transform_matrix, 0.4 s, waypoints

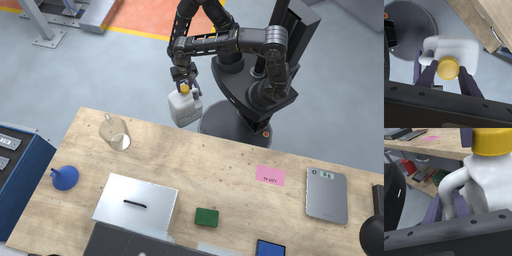R 340 -43 912, 0 90 -44, 100 -1 0, 24. L 412 -50 1016, 0 0 -100, 98 -22 0, 46. Camera 751 589 1983, -24 -40 -89, -86 51 0
right matrix: 0.006 1.000 0.003 0.340 0.440 -0.005 0.898 -0.043 0.898 -0.004 -0.440 0.912; gripper: 0.024
left matrix: 0.221 0.975 -0.005 0.412 0.975 -0.221 -0.002 -0.050 -0.003 -0.004 -1.000 1.016; gripper: 0.046

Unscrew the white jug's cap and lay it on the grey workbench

right matrix: -0.021 1.000 0.011 0.340 0.437 -0.001 0.900 -0.043 0.899 0.024 -0.437 0.915; gripper: 0.000
left matrix: -0.085 0.996 -0.001 0.412 0.996 0.085 -0.003 -0.051 -0.003 -0.001 -1.000 1.019; gripper: 0.037
